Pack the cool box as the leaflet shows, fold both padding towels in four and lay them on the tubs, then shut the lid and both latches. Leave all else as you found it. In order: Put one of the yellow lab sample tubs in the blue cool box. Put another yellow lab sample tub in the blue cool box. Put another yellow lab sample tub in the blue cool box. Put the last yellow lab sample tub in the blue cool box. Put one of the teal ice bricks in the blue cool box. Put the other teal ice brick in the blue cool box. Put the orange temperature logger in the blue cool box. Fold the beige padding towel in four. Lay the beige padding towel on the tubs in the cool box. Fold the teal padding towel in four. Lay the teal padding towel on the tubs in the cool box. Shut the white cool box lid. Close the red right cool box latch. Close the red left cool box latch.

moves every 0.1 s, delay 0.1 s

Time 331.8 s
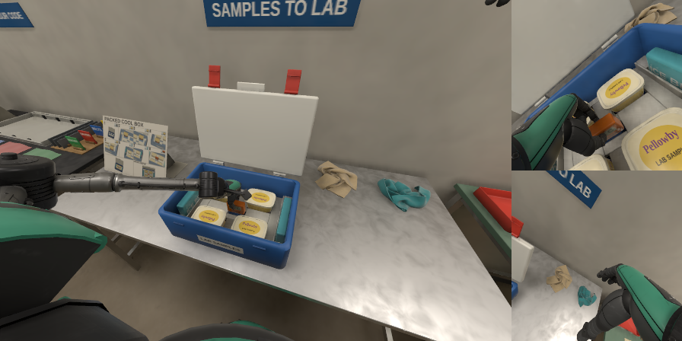C541 R596491338500600500534500594096t515488623i521606624m504606625r487607622l472604602e602498252 L479630354501600500470500405010t515471624i515438625m506455563r490457556l478458551e398550300 E520540

L499503503
L499504503
L498504503
L498504503
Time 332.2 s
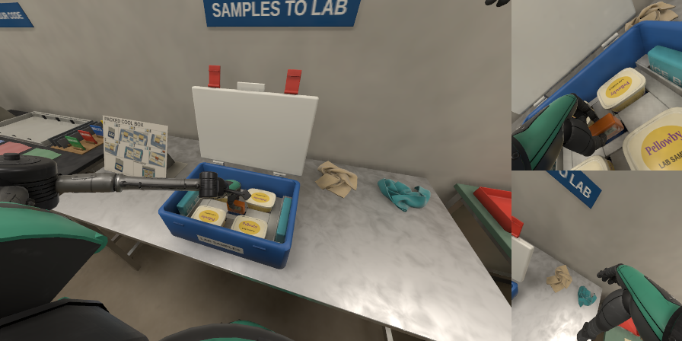C541 R596491338500600500534500594096t515488623i521606624m504606625r487607622l472604602e602498252 L479632355501600500470500405010t515471624i515438625m506455563r490457556l478458551e398551300 E520540

L499504502
L500505501
L500504500
L500503499
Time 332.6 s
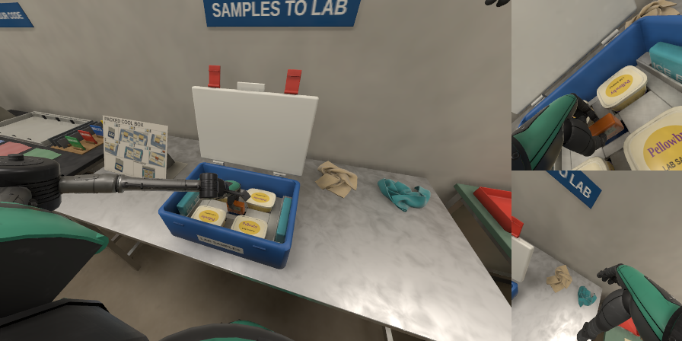C541 R596491338500600500534500594096t515488623i521606624m504606625r487607622l472604602e602498252 L478634356501600500470500405010t515471624i515438625m506455563r490457556l478458551e399551301 E520540

L500501499
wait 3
L500500499
L500501498
L501502497
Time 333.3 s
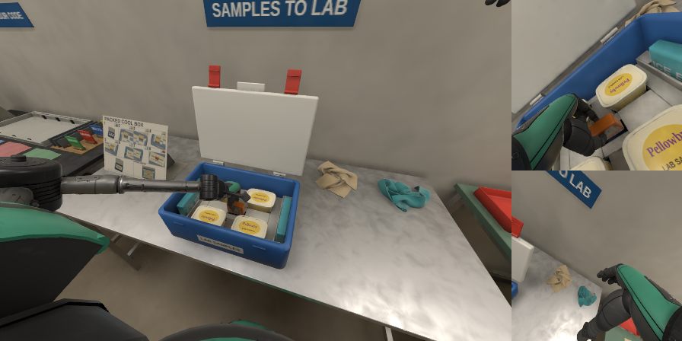C541 R596491338500600500534500594096t515488623i521606624m504606625r487607622l472604602e602498252 L478635356501600500470500405010t515471624i515438625m506455563r490457556l478458551e399552301 E520540

L501502498
L500503500e502498503
L500503501
L501503501
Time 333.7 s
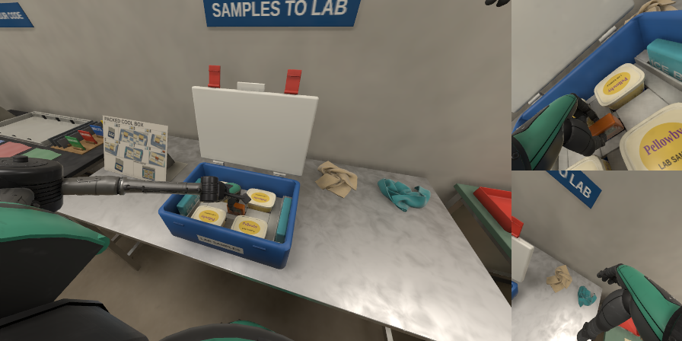C541 R596491338500600500534500594096t515488623i521606624m504606625r487607622l472604602e602498252 L479636355501600500470500405010t515471624i515438625m506455563r490457556l478458551e399552301 E520540

L501503500
L500504499
L500504499
L500504500
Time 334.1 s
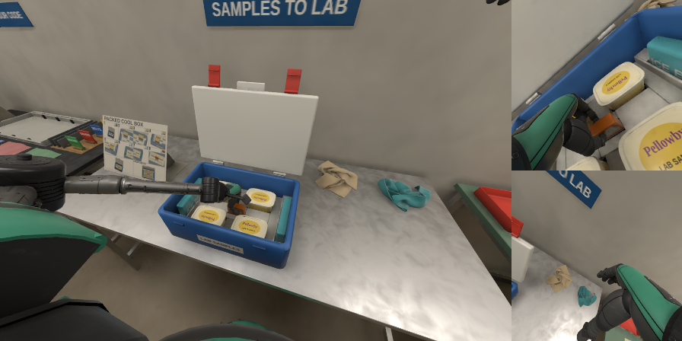C541 R596491338500600500534500594096t515488623i521606624m504606625r487607622l472604602e601498252 L479637356501600500470500405010t515471624i515438625m506455563r490457556l478458551e400552301 E520540

L500503500
L500503500
L500503500
L500503500
